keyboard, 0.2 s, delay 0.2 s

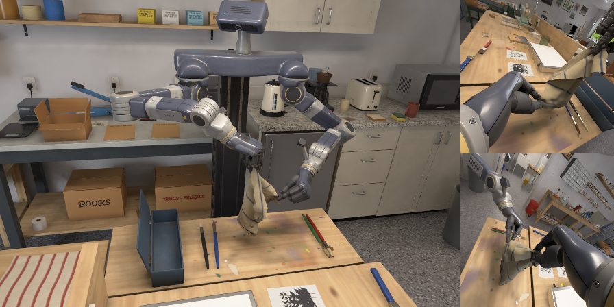R 96 484 889, 21 98 4, 97 -20 -15, 0, tips 15 42 125, 16 56 127, 7 45 63, -10 43 56, -22 42 51. L 202 618 939, -80 57 -16, -20 0 98, 0, tips 14 -39 125, 17 -52 126, 6 -45 63, -10 -43 56, -22 -42 51. Base. Camera 777, 2 44 90, 100 -5 0

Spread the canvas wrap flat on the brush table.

L> d17 r21 i2 l7
